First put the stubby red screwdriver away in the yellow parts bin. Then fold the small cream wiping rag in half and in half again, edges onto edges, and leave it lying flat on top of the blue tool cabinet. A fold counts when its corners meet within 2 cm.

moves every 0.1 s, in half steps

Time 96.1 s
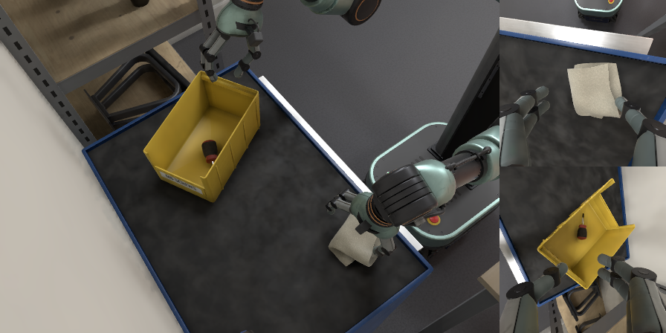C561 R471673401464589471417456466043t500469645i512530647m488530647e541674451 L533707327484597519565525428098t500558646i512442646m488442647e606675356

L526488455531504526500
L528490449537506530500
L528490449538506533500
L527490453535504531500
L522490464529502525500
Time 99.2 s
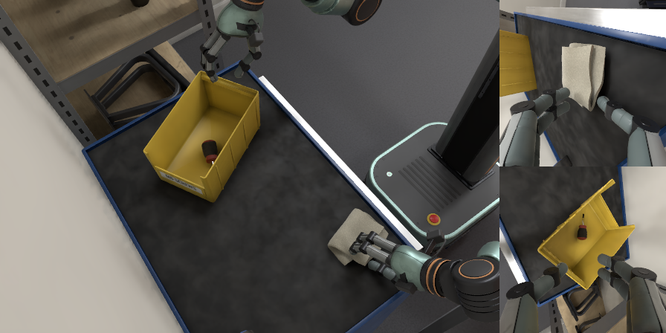C561 R471673401464589472417456465043t500469645i512530647m488530647e541674451 L536712316445571545555571456041t500531645i512472646m488472646e626685343

L496490507
hold
hold
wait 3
L502498501
L500496500
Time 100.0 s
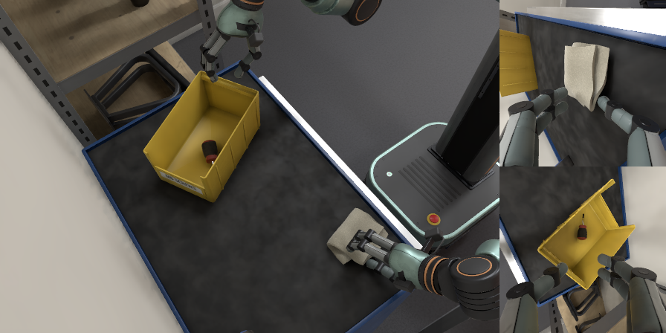C561 R471673401464589472417456465043t500469645i512530647m488530647e541674451 L535711316445571545555571456044t500531645i512470647m488470647e625685343

hold
hold
hold
L502492504
L504486505500502500500
L502480508498504499500
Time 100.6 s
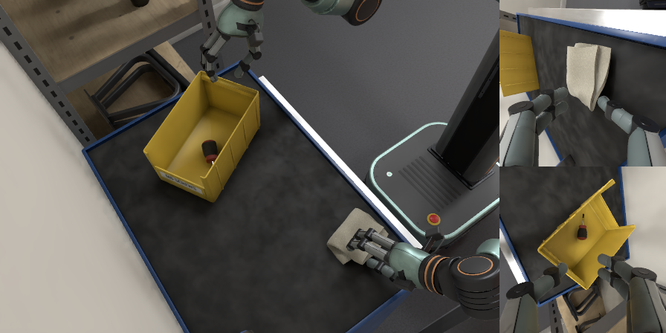C561 R471673401464589472417456465043t500469645i512530647m488530647e541674451 L535709316446571545555571456044t500531645i512470647m488470647e625684343

L499474512497504498500
L494474515497506498500
L493474517498506496500
L494476520498506496500
L494476523496506495500
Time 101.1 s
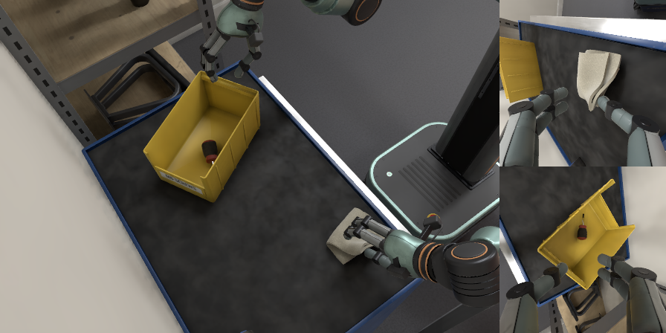C561 R471673401464589472417456465043t500469645i512530647m488530647e541674451 L534703320450573546555568451044t500531645i512470647m488470647e621681343

L494480523
L495484521497504498500
L500490514
L500494507498502499500
hold
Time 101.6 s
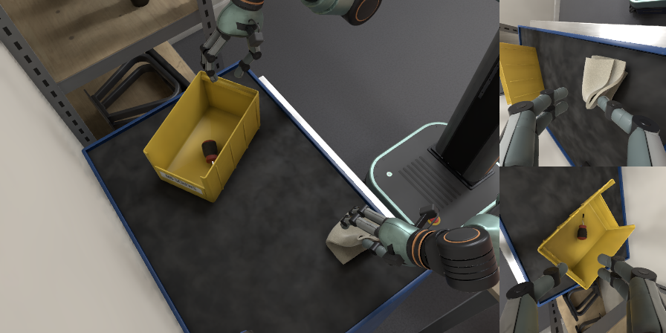C561 R471673401464589472417456465043t500469645i512530647m488530647e541674451 L532701323453575546555566448044t500531645i512470647m488470647e619680345

hold
L502504504
L499508504
L497512508
L497510508
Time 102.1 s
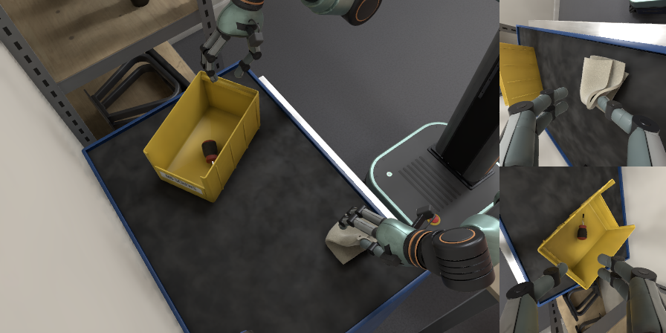C561 R471673401464589472417456465043t500469645i512530647m488530647e541674451 L532703324453575546555566448044t500531645i512470647m488470647e618681346

L498508511
L497506512
L497506512
L498506511
L499502509
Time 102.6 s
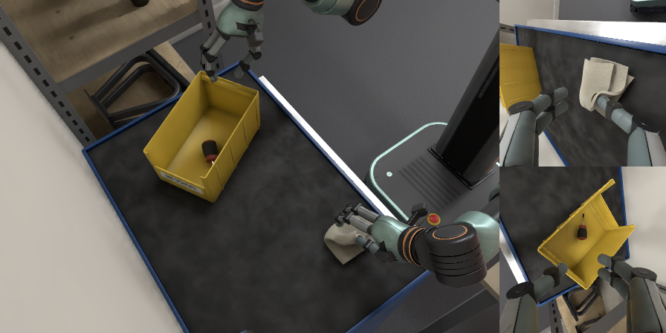C561 R471673401464589472417456465043t500469645i512530647m488530647e541674451 L530705326453575546555566448044t500531645i512470647m488470647e618682347

hold
hold
hold
L499500497
L496502495
L495502494
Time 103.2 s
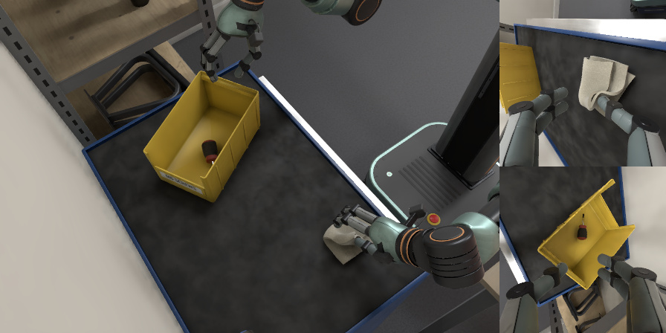C561 R471673401464589472417456465043t500469645i512530647m488530647e541674451 L530706325453575546555566448044t500531645i512470647m488470647e617681347

L493502496
L493500496
L496500495
L499500497
L500498500
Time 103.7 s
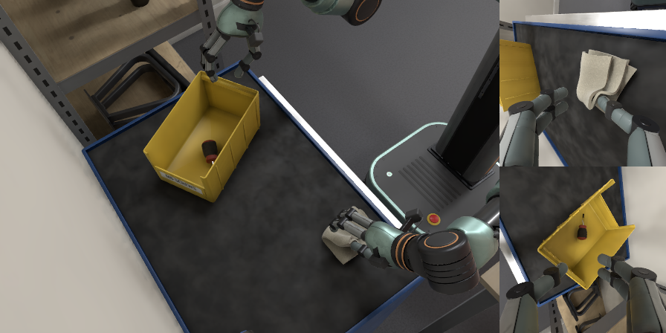C561 R471673401464589472417456465043t500469645i512530647m488530647e541674451 L528707324453575546555566448044t500531645i512470647m488470647e616679347

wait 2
L503498502
hold
L506500495
L506502487
L508504484
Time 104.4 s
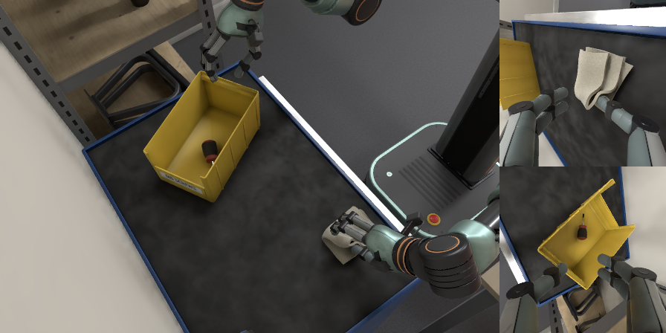C561 R471673401464589472417456465043t500469645i512530647m488530647e541674451 L528707322453575546555566448044t500531645i512470647m488470647e616678346

L511504483
L511502483
L511500481
L511496483
L513492485
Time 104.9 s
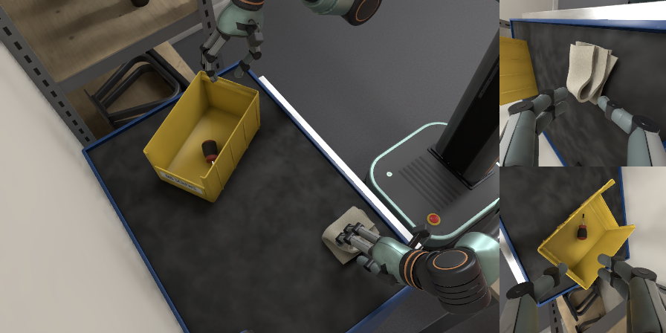C561 R471673401464589472417456465043t500469645i512530647m488530647e541674451 L531708317453575546555566448044t500531645i512470647m488470647e617676343

L514490490
L514488493
L509490497
hold
hold
hold
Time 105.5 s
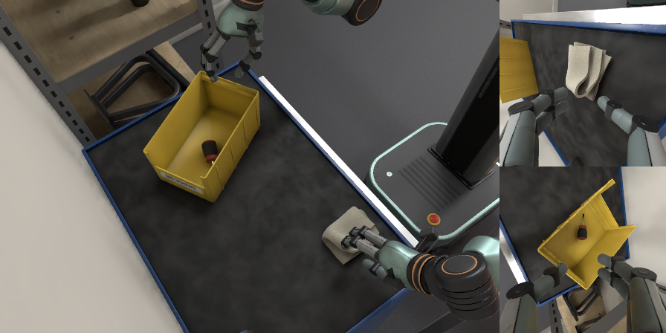C561 R471673401464589472417456465043t500469645i512530647m488530647e541674451 L532706315453575546555566448044t500531645i512470647m488470647e618675342

L504496512491502496500t500508500i500492500m500491500
L504494522482504490500t500517500i500483500m500483500
L505494532476504486500t500524500i500476500m500476500
L502492536472506484500t500521500i500479500m500479500
L503494538469506481500
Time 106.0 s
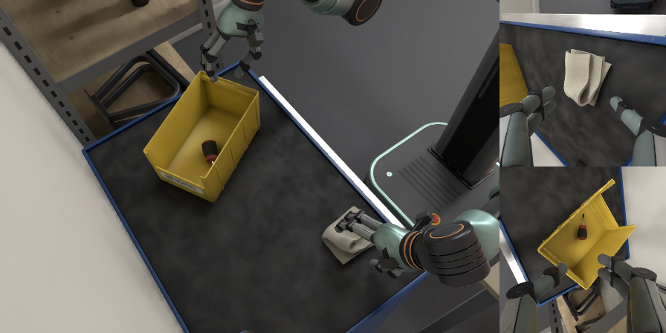C561 R471673401464589472417456465043t500469645i512530647m488530647e541674451 L533706320461586534558551437088t500553646i512448647m488448647e616679347

L503492538469506481500
L505494539469506481500
L506496538470506480500
L507504536472506481500
L507512532475506480500
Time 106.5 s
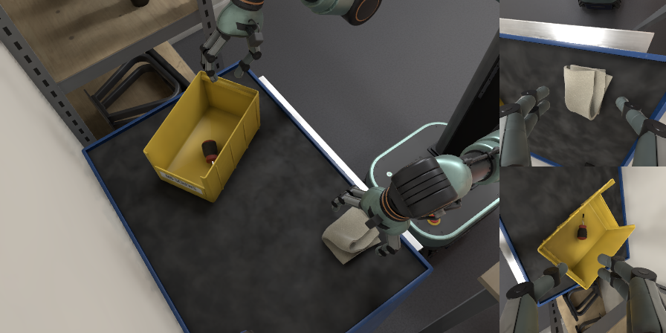C561 R471673401464589472417456465043t500469645i512530647m488530647e541674451 L534706329478597511561523424099t500559646i512443647m488442647e608682361

L508516524478504483500
L507514514483502486500
L508516506490502490500
L509516497493502496500
L510512492497500498500
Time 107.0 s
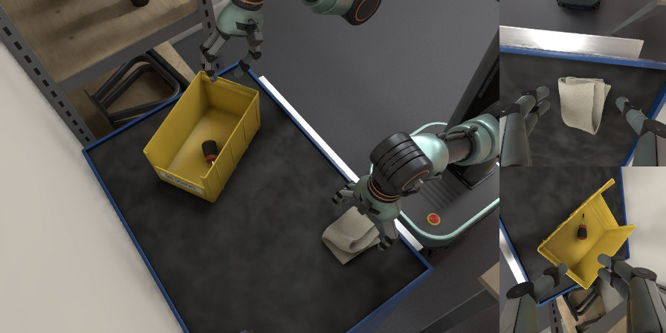C561 R471673401464589471417456465043t500469645i512530647m488530647e541674451 L536710331489599498560505420099t500559646i512443647m488442647e606684368

L510506490
L510502490
L510500490
L510498490
L507498490
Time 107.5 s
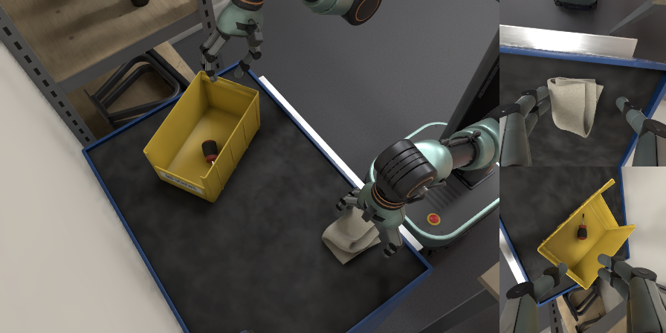C561 R471673401464589471417456465043t500469645i512530647m488530647e541674451 L538712328490599498560505420099t500559646i512443647m488442647e607685367

hold
L503498499
hold
hold
L506500499
L508500496
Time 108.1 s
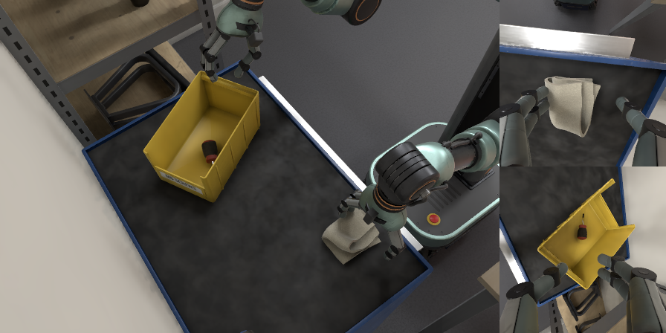C561 R471673401464589472417456465043t500469645i512530647m488530647e541674451 L538712327489599498560505420099t500559646i512443647m488442647e608685366

L510502492
L508500491
L507500493
L506498495
hold
